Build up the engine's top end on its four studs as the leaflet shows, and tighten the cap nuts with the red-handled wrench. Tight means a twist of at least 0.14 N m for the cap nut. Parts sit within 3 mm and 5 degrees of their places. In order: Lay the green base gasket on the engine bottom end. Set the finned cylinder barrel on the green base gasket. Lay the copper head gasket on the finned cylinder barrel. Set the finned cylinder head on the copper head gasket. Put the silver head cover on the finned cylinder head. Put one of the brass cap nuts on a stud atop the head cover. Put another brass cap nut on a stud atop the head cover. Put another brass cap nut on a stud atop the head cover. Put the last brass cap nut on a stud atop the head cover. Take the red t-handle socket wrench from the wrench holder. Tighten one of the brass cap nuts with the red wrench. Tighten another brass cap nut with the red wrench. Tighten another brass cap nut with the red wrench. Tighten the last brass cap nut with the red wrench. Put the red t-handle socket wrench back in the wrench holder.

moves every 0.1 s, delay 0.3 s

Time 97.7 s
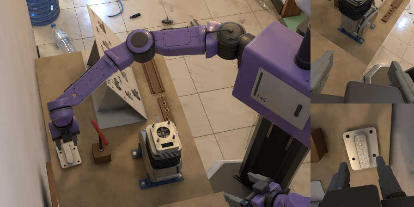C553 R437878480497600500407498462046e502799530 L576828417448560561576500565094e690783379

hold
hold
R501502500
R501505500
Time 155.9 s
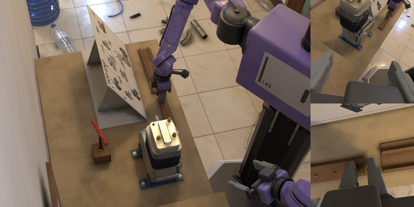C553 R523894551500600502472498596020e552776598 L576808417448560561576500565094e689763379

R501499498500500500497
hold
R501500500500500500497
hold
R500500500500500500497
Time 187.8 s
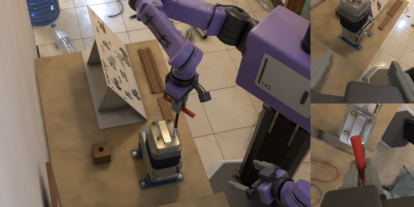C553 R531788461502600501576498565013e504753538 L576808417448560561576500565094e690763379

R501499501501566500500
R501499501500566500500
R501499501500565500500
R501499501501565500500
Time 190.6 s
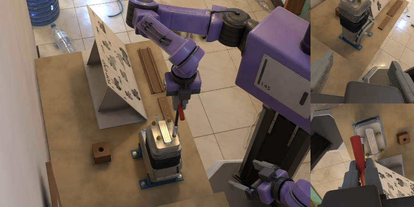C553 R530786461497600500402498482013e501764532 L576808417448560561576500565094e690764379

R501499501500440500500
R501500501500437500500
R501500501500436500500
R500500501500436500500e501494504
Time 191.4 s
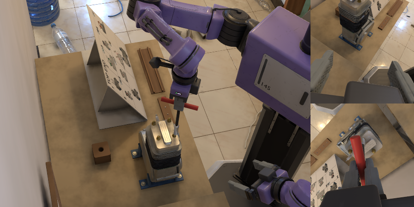C553 R530786460499600498491498400013e502758535 L576808417448560561576500565094e690764379

R499499500500436500500
R499499500500436500500
R499499500500435500500e501496502
R499499499500435500500
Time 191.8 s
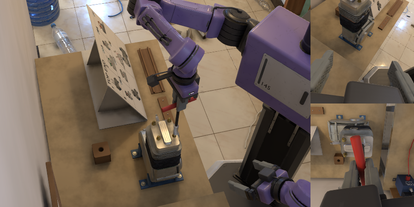C553 R531786460501600498562498422013e503755536 L576808417448560561576500565094e690764379

R500500499500435499500
R500500499500435499500
R500499499500435500500
R500499500500435500500
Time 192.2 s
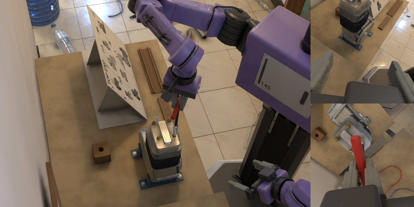C553 R531786460502600499599498485013e504754537 L576808417448560561576500565094e690763379

R500499500500436500500
R500499499500436500500
R501499499500435500500e501497500
R501499499500435500500
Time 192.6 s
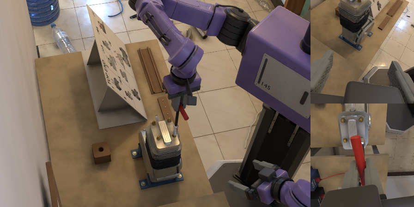C553 R531786460502600501582498558013e504751537 L576808417448560561576500565094e690763379

R501499499500435499500
R500499499500435499500
R500499499500435500500
R501500499500437500500
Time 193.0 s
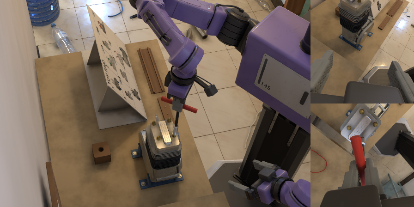C553 R531786461501600502520498598013e505750538 L576808417448560561576500565094e690764379

R501500500500445500500
R501500500500457500500
R500500500500473500500
R500501500
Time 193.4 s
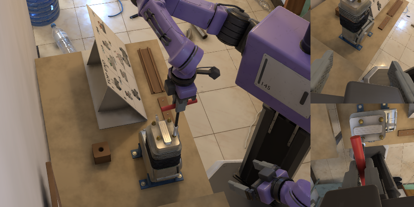C553 R530786461500600503450498586013e506748538 L576808417448560561576500565094e690764379

R500502500
R500503500
R500504501
R501504501
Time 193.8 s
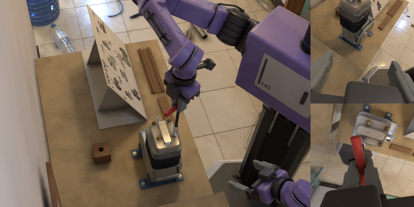C553 R530786461499600502431498572013e506747538 L576808417448560561576500565094e690764379

hold
hold
hold
R500499501500511500500
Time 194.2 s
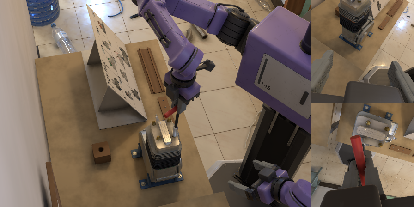C553 R530788461499600502431498572013e506748538 L576808417448560561576500565094e690764379

R500500501500523500500e498505500
R499500502500541500500
R499501502501553499500
R499501502501561499500
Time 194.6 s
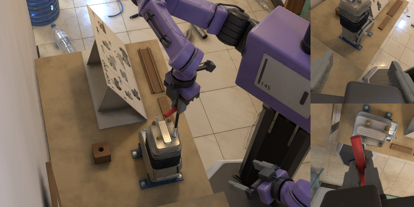C553 R530788461499600502439498579013e505748539 L576808417448560561576500565094e690764379

R500501501501564500500
R500501501500565500500
R500500501500565500500e498508498
R500500500500566500500
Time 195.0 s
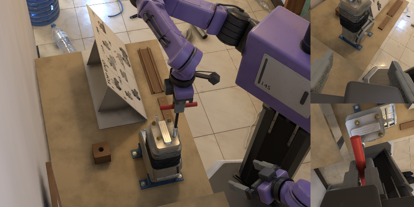C553 R531788461501600503499497600013e505750538 L576808417448560561576500565094e690763379

R500500500500566500500
R500500500500566500500
R500499501500565501500
R500499501501565501500
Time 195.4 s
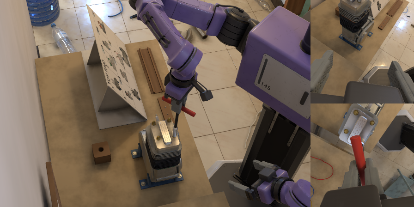C553 R531788461503600501569497572013e504752538 L576808417448560561576500565094e690764379

R501499501501565501500e498507497
R501500501501566500500
R501500501501566500500
R501500500500565500500
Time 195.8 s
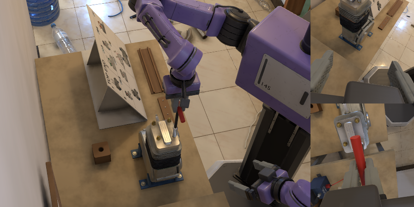C553 R531788460503600499600497505013e504754538 L576808417448560561576500565094e690764379

R501500500501565500500
R502499500501565500500
R501499500501566500500
R501499501500566500500e497509496
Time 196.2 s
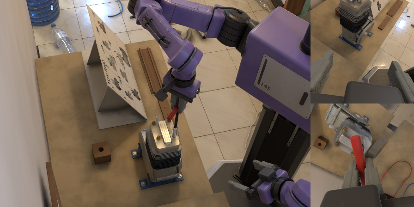C553 R531788459501600498575498434013e503756537 L576808417448560561576500565094e690764379

R501499501500565500500
R501499501500565500500
R501500501500565500500
R501500500501566500500
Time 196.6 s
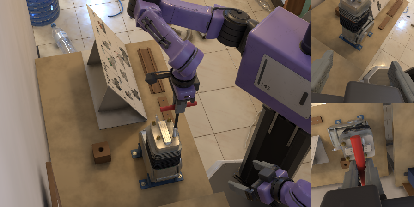C553 R530788459499600498509498400013e502759535 L576807417448560561576500565094e690763379

R501500500501565500500
R501500500501565499500
R501500500500564500500
R500500500500556500500
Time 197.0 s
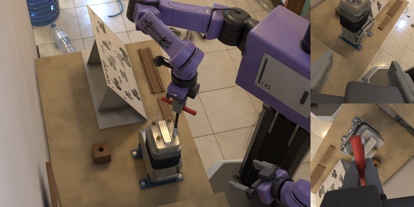C553 R530788460497600499437498422013e502761534 L576808417448560561576500565094e690763379

R500500500500543500500e499510496
R500498500
R500497500500508500500
R499494500
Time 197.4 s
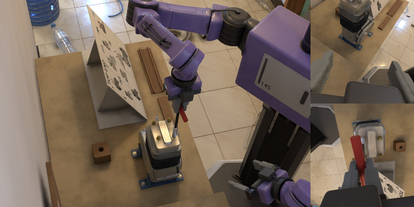C553 R530788461497600500403498478013e501764533 L576808417448560561576500565094e690763379

R499492500500498500500
hold
R500496500
hold
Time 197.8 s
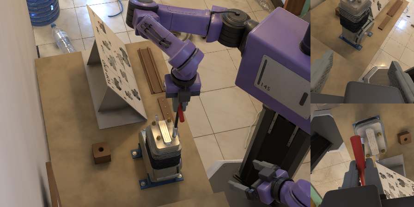C553 R529787461498600501401498485013e502764532 L576808417448560561576500565094e690764379

hold
R500499500499489500500
R500500501499477500500
R501500501500460500500
R501500502500447500500
